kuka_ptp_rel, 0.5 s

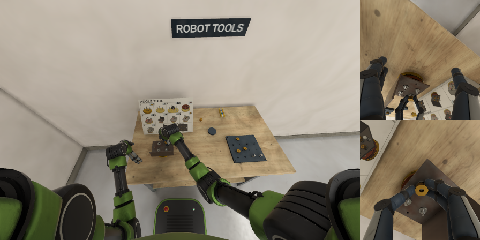R joints -33 18 81 11 -60 163, 540 107 73, 0 1 -100, -66 -75 0, 18, tips 0 -17 145, 12 18 147, -12 18 146. L joints 20 -13 119 5 -64 -165, 446 307 97, 13 -22 -97, 86 50 0, 126, tips 0 75 145, 12 -74 147, -12 -74 147. Torso joints 707. Base. Head 0 52. Camera 107 2 887, 62 0 -78, 0 -100 0

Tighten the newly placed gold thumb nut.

R: PTP_REL {A1 -0.22, A2 0.04, A3 0.07, A4 -0.35, A5 -0.33, A6 0.05}
R: GRIP(48.9)
R: SET_thumb({thumb_x 0.0, thumb_y -19.9, thumb_z 1.7})
R: SET_index({index_x 0.0, index_y 19.1, index_z 0.7})
R: SET_middle({middle_x 0.0, middle_y 20.2, middle_z 0.8})
L: PTP_REL {A1 0.06, A2 -0.11, A3 0.13, A4 0.06, A5 0.01, A6 -0.06}
